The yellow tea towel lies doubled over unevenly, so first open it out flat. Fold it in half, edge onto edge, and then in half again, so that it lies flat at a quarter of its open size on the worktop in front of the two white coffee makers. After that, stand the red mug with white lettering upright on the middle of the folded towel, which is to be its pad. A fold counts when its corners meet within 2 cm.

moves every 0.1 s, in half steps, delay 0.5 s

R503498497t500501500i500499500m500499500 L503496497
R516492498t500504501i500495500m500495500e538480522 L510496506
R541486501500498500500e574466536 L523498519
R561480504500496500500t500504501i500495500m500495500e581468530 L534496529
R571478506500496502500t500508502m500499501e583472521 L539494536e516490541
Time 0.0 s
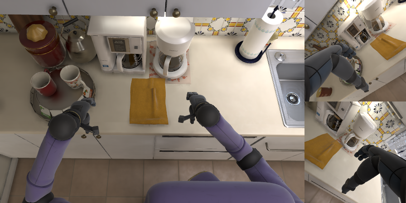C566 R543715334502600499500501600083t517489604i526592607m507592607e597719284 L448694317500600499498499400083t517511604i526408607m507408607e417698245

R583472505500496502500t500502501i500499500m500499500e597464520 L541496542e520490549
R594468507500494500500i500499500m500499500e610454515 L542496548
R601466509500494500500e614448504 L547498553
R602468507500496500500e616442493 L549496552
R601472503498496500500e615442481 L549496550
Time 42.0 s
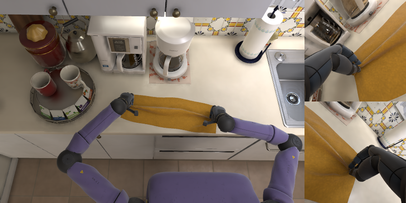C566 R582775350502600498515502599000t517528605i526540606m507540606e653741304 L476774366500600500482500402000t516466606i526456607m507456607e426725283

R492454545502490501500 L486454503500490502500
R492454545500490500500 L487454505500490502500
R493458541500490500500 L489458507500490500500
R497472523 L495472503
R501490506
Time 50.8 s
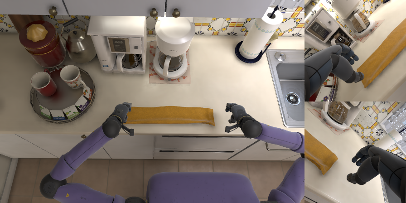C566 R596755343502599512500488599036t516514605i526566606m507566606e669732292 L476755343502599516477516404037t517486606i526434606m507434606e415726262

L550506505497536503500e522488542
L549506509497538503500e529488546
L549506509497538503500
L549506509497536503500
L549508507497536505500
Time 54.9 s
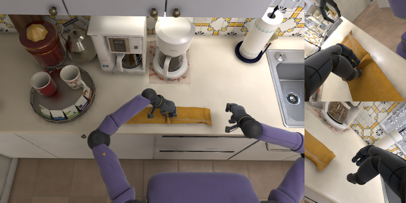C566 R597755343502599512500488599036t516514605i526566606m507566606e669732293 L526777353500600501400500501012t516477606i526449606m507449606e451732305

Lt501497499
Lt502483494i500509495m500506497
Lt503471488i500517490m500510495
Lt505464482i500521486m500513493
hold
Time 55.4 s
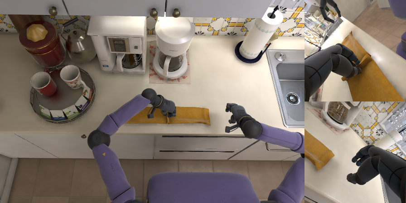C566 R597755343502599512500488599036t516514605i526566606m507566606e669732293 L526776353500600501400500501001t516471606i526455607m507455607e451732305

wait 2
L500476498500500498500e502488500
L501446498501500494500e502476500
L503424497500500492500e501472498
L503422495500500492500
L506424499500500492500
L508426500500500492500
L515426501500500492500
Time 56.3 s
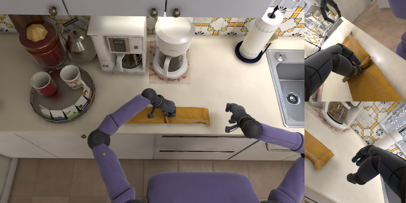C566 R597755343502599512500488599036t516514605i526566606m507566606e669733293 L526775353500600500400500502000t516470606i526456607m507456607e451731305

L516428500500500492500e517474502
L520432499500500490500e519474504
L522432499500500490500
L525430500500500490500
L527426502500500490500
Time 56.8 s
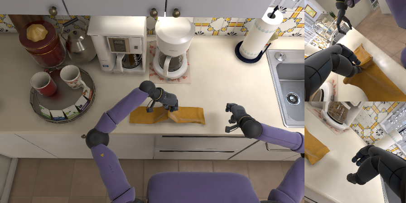C566 R597755343502599512500488599036t516514605i526566606m507566606e669732292 L527756353508600500400508502000t516470606i526456607m507456607e451724304

L529424501502500489500
L527426502502500489500e534472504
L527430502500500490500
L529436499500500490500
L518460496
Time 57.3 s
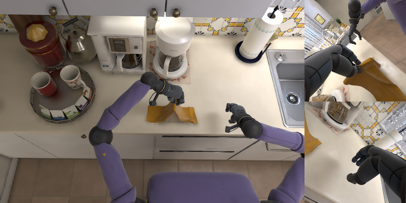C566 R597755343502599512500488599036t516514605i526566606m507566606e669732293 L533737354517599500401517501000t516470606i526456607m507456607e456717305

L505484497
hold
hold
hold
hold
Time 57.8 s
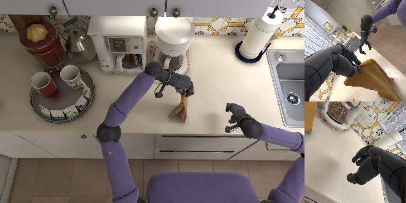C566 R597755343502599512500488599036t516514605i526566606m507566606e669733293 L541718355526597500404526502000t516470606i526456607m507456607e465710306

L497500497
hold
L497498497
hold
hold
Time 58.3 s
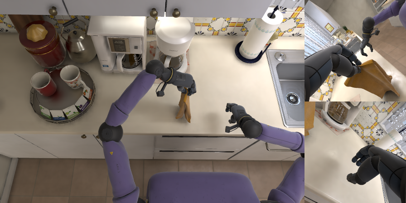C566 R597755343502599512500488599036t516514605i526566606m507566606e669733293 L542717355527596500404527502000t516470606i526456607m507456607e466710306

hold
hold
hold
hold
hold
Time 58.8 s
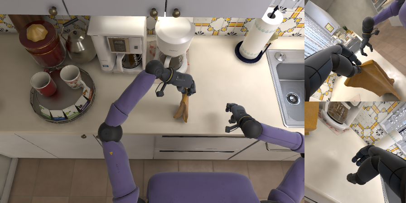C566 R597755343502599512500488599036t516514605i526566606m507566606e669733293 L542717355527596500404527502000t516470606i526456607m507456607e465710306

hold
hold
hold
hold
hold
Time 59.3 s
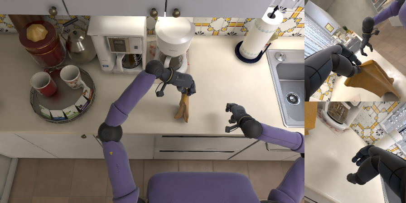C566 R597755343502599512500488599036t516514605i526566606m507566606e669733293 L542717355527596500404527502000t516470606i526456607m507456607e465710306

hold
L489484496
L475472498500500498500
L458486498
L448510496
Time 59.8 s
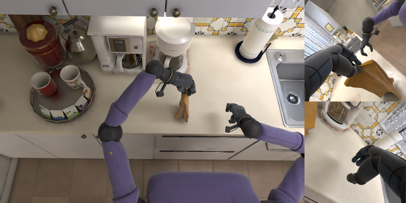C566 R597755343502599512500488599036t516514605i526566606m507566606e669733293 L542717355527596500404527502000t516470606i526456607m507456607e465710306

L444522497500500498500e459518491
L446522498e462516488
L448526498500500498500
L446532498501500498500
L446538498
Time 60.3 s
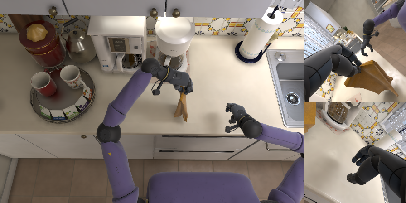C566 R597755343502599512500488599036t516514605i526566606m507566606e669733293 L537714355528596500404528502000t516470606i526456607m507456607e463710305

L446542496500500498500
L446546496
L446546498499500496500
L448542498e469526483
L448540498500500498500e474522484
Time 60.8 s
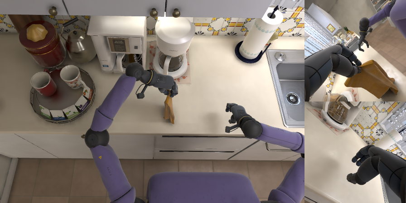C566 R597755343502599512500488599036t516514605i526566606m507566606e669732292 L522722355530596500404530501000t516470606i526456607m507456607e451715302

L450536497501500498500e476524485
L450538495e478526487
L448542496500500498500e477526483
L448542498499500496500e483524488
L452544499499500496500e485526487
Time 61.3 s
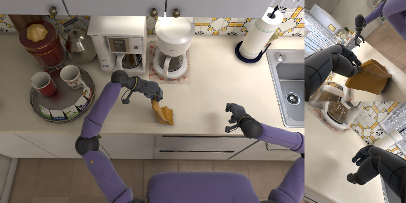C566 R597755343502599512500488599036t516514605i526566606m507566606e669732292 L508734355532595500405532501000t516470606i526456607m507456607e441724297

L456544498501500496500e487524489
L458544498
L456542498500500498500
L456542498499500496500
L456542498
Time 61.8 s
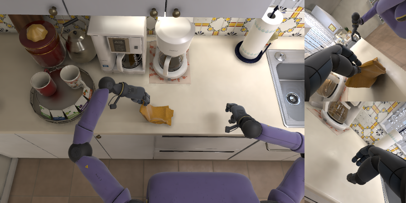C566 R596755343502599512500488599036t516514605i526566606m507566606e669732293 L494746355534594500406534501000t516470606i526456607m507456607e433731292

L460538497501500496500
L467536498
L467534498500500498500
L467530500500500498500
L469528497501500496500
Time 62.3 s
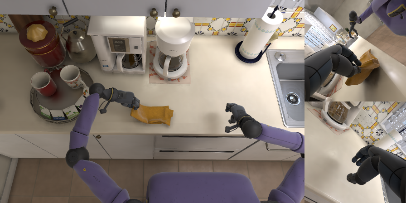C566 R596755343502599512500488599036t516514605i526566606m507566606e669732292 L482758355538593500407538501000t516470606i526456607m507456607e430737288

L470524497
L481514496
hold
hold
hold
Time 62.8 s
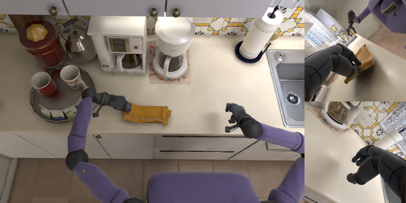C566 R596755343502599512500488599036t516514605i526566606m507566606e669732292 L472768355540591500409540501000t516470606i526456607m507456607e428742286

L501498498
hold
L504498499
hold
L503496497
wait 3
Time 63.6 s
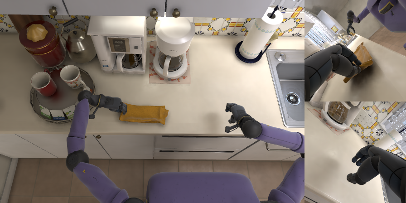C566 R596755343502599512500488599036t516514605i526566606m507566606e669732292 L468772355542591500409542501000t516470606i526456607m507456607e428744286

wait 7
R460510505511494502500 L501498498500500498500
R421522513519486504500
R405528514521482503500
R411526513523482503500
R413526512524480505500e450526532
R413524514522480505500e450524530
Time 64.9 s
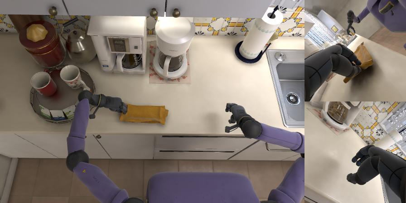C566 R596755344502599513499487599036t516514605i526566606m507566606e669732292 L468772355542591500409542501000t516470606i526456607m507456607e428744286

R413524514522482505500e445528529 Le503492505
R411526515524482505500e442534526
R409526515524482505500e440536523
R416528512521482503500e443534518
R448518506513488503500
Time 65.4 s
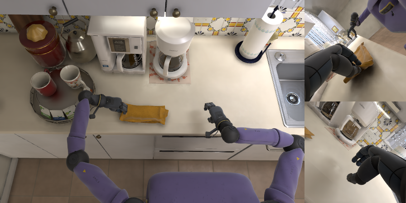C566 R571763348495594533483467593036t516514605i526566606m507566606e656739302 L468772355542591500409542501000t516470606i526456607m507456607e428744286

hold
hold
hold
hold
hold
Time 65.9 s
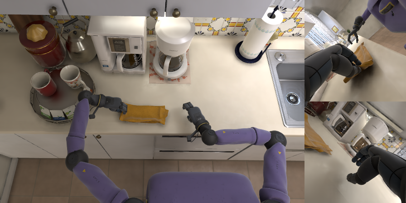C566 R547771353486586548470449581036t516514605i526566606m507566606e640747309 L468772355542591500409542501000t516470606i526456607m507456607e428743286

R524494496 L518468498
R544490494 L537438500
R552490492500498500500 L547420499
R550492492498498499500 L547422497
R548492495498498499500e547486481 L545424498
R550490494 L545424498
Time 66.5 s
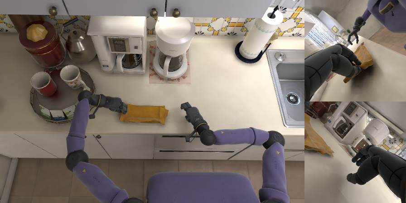C566 R547771353485586549470449580036t516514605i526566606m507566606e639748309 L468772355542591500409542501000t516470606i526456607m507456607e428743286

R550492494498498500500 L548426495e516468517
R550494496 L552428494e518466516
R550494496 L554428495
R548494495500498498500 L553430500
R548494495498498499500 L551430500
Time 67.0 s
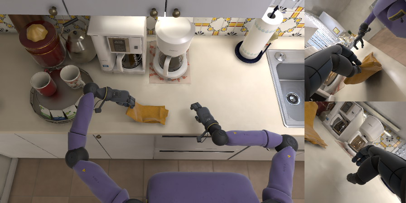C566 R560769352484586548469450581036t516514605i526566606m507566606e651746305 L480752355542591500409542501000t516470606i526456607m507456607e429737288

R546494495 L551430498
R530498495 L552428496e534460521
L554426493
L553430498
R500496498 L553436500
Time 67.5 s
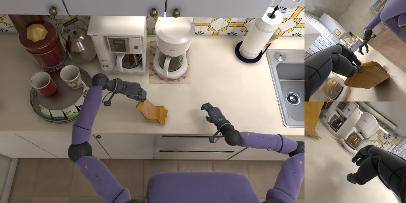C566 R573768351484587547467451581036t516514605i526566606m507566606e664744297 L494733355542591500409542501000t516470606i526456607m507456607e434728292

L561448498e550482527
L567464495e545488526
Re500496502 L571484496e542490521
L574494499
L576496499
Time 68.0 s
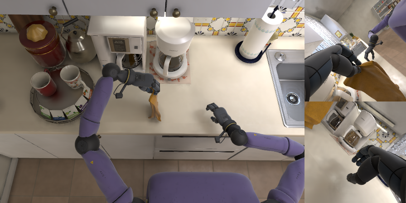C566 R578768350484587546467451581036t516514605i526566606m507566606e669744293 L508715355542591500409542501000t516470606i526456607m507456607e443718298

L576502499
L574502499
L571500498
L571498498e548490513
L567498497e548488511
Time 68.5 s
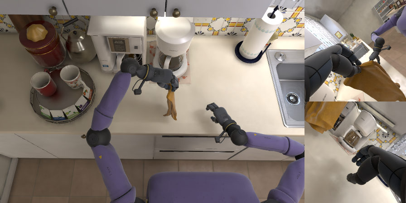C566 R578768350484587546467451581036t516514605i526566606m507566606e669743293 L527709355542591500409542501000t516470606i526456607m507456607e454714303

L540498497
hold
hold
L499498496
hold
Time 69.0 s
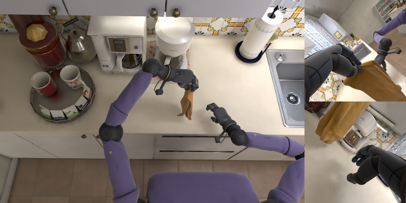C566 R578768350484587546467451581036t516514605i526566606m507566606e669743293 L546710356542591500409542501000t516470606i526456607m507456607e466713307

hold
hold
hold
hold
hold
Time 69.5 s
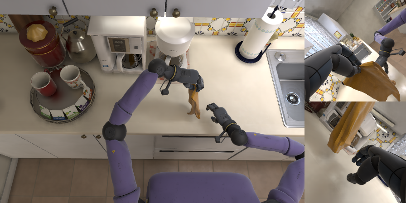C566 R578768350484587546467451581036t516514605i526566606m507566606e669743293 L550710356542591500409542501000t516470606i526456607m507456607e469712308

hold
hold
hold
hold
hold
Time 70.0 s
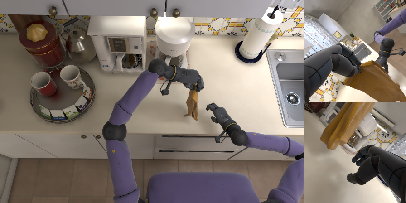C566 R578768350484587546467451581036t516514605i526566606m507566606e669743293 L550710356542591500409542501000t516470606i526456607m507456607e469712308

hold
hold
hold
hold
hold
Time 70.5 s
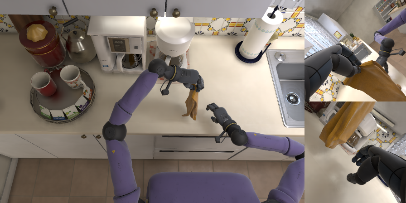C566 R578768350484587546467451581036t516514605i526566606m507566606e669743293 L550710356542591500409542501000t516470606i526456607m507456607e469712308

hold
hold
hold
hold
hold
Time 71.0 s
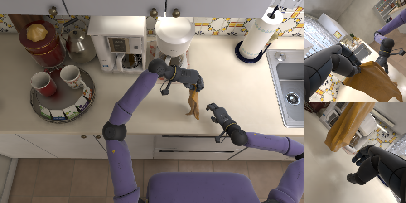C566 R578768350484587546467451581036t516514605i526566606m507566606e669743293 L550710356542591500409542501000t516470606i526456607m507456607e469712308

hold
hold
hold
hold
hold
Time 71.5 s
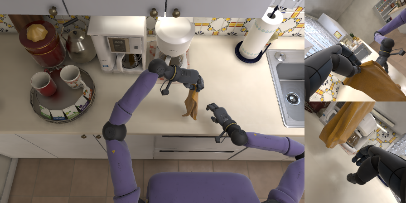C566 R578768350484587546467451581036t516514605i526566606m507566606e669743293 L550710356542591500409542501000t516470606i526456607m507456607e469712308

hold
hold
hold
hold
hold
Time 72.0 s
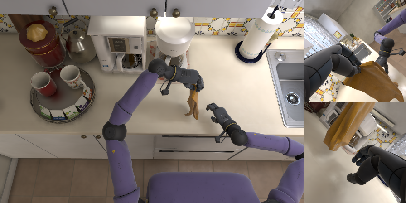C566 R578768350484587546467451581036t516514605i526566606m507566606e669743293 L550710356542591500409542501000t516470606i526456607m507456607e469712308

hold
hold
hold
hold
hold
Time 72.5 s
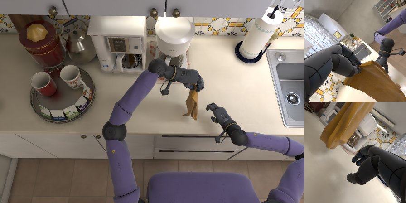C566 R578768350484587546467451581036t516514605i526566606m507566606e669743293 L550710356542591500409542501000t516470606i526456607m507456607e469712308

hold
hold
hold
hold
hold
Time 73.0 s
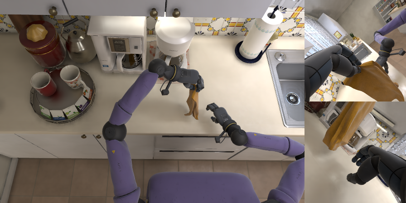C566 R578768350484587546467451581036t516514605i526566606m507566606e669743293 L550710356542591500409542501000t516470606i526456607m507456607e469712308

L498502476
L499506453
L500508440
L502510440
L503510442e466502487
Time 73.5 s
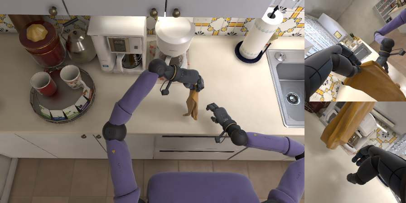C566 R578768350484587546467451581036t516514605i526566606m507566606e669743293 L550710356542591500409542501000t516470606i526456607m507456607e469712308

L501506444e473496488
L499506443e472496486
L495508446
L485510454
L476514467
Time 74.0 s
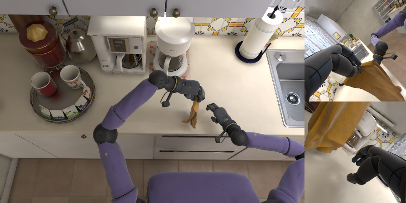C566 R578768350484587546467451581036t516514605i526566606m507566606e669743292 L550713343542591500409542501000t516470606i526456607m507456607e460714306

L467516483
L463516492
L462516497
L463516499
L465516498
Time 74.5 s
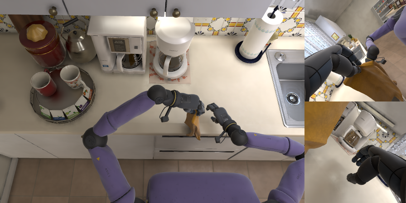C566 R578768350484587546467451581036t516514605i526566606m507566606e669743292 L549715330542591500409542501000t516470606i526456607m507456607e451713301

L464518496
L466518496e475510483
L465518498e478512485
L465518498
L465520498
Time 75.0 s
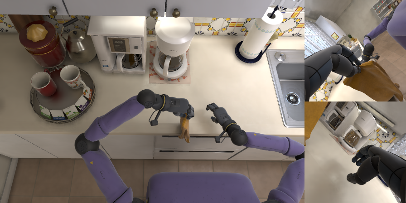C566 R578768350484587546467451581036t516514605i526566606m507566606e669743292 L539720329543591500409543501000t516470606i526456607m507456607e443718297

L467518498
L469516499
L482510500
L494502499
L500498498
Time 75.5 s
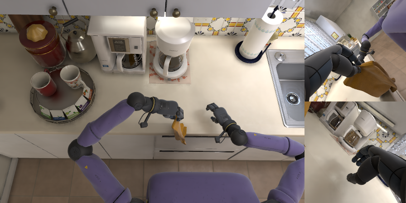C566 R578768350484587546467451581036t516514605i526566606m507566606e669743293 L529726329542591500409542501000t516470606i526456607m507456607e436723293

hold
hold
L493500514
L485502530
L482504537
L482502535e513500513
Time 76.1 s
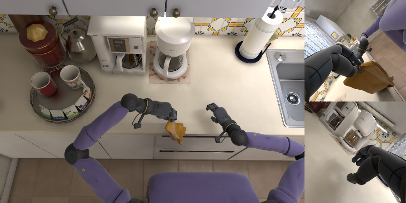C566 R578768350484587546467451581036t516514605i526566606m507566606e669743293 L524729329542591500409542501000t516470606i526456607m507456607e432726290

L484500537e516494515
L483498539e519500518
L483500539e519504518
L484502537
L484502535
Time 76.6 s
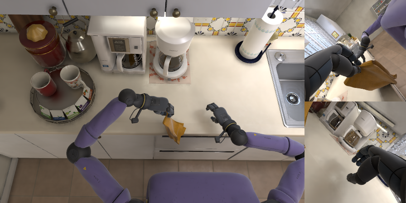C566 R578768350484587546467451581036t516514605i526566606m507566606e669743293 L521730336542591500409542501000t516470606i526456607m507456607e433727291

L482502535
L480502536
L479504532
L475508526
L471512523
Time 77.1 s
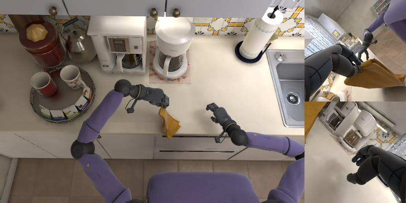C566 R578768350484587546467451581036t516514605i526566606m507566606e669743293 L516731347543591500409543501000t516470606i526456607m507456607e437727294

L469512524
L469512524
L470512521
L474512519500500502500
L484506510
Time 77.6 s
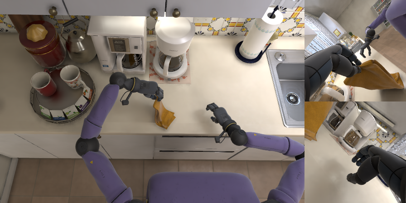C566 R578768350484587546467451581036t516514605i526566606m507566606e669743293 L510733356542591500409542501000t516470606i526456607m507456607e441728298

hold
hold
hold
hold
hold
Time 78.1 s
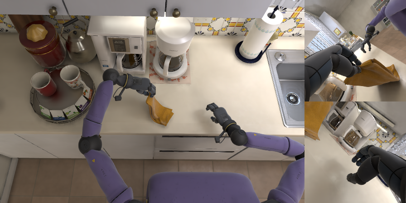C566 R578768350484587546467451581036t516514605i526566606m507566606e669743293 L502737362542591500409542501000t516470606i526456607m507456607e443730300

R478496501496500499500 L482514494e493502496
R456496504491500496500 L465532490500500502500
R446496507488502495500 L455538490
R451496510489502496500 L455538490500500502500
R452496507489502496500 L457538492501500504500
R450496506491502496500 L457538492
R446496507491500496500 L457538492499500502500
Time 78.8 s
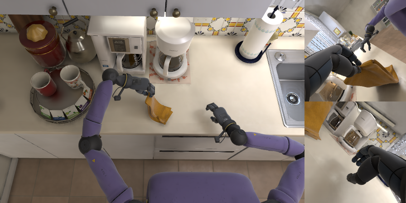C566 R577768351484588545467452582036t516514605i526566606m507566606e668743294 L501739362542591500409542501000t516470606i526456607m507456607e442730299

R446498507489500496500e441486530 L458536489499500504500
R450500506489502496500e442484526 L460536489e489510490
R452498507491502496500 L461534491e492508492
R454496507491502496500 L463532492500500502500
R458496506491502496500 L469532491
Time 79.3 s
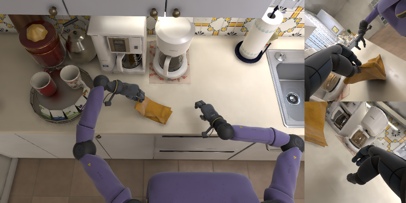C566 R563767353489593536467463587036t516514605i526566606m507566606e653740304 L488750361540592501408540501000t516470606i526456607m507456607e436735295

R474496504493500497500 L471530488500500502500
L471528488500500502500
L473526488
L471524490500500502500
L469526489
